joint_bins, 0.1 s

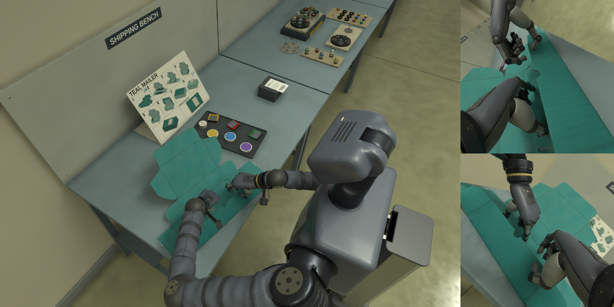R joints -16 25 -21 130 -4 -55 26, 412 -154 51, 28 6 -96, 94 18 28, 12, tips 18 27 107, 18 65 108, 7 44 74, -10 40 66, -21 39 60. L joints 57 20 -87 85 72 -40 -43, 490 -58 15, 26 -4 -96, 14 99 0, 62, tips 14 6 124, 15 -99 126, 6 -44 74, -10 -40 66, -21 -39 60. Torso joints 796. Base. Camera 107 454 1152, 30 -56 -77, -88 -47 -1

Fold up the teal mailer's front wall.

130 128 128 125 129 130 128 27 128 128 128 128 128 128 128 128 128 128 128 128 128 128 128 128 128 128 128 128 128 128 124 128 128 128 128 128 128 128 128 128 128 128 128 128 128 128 128 128 128 128
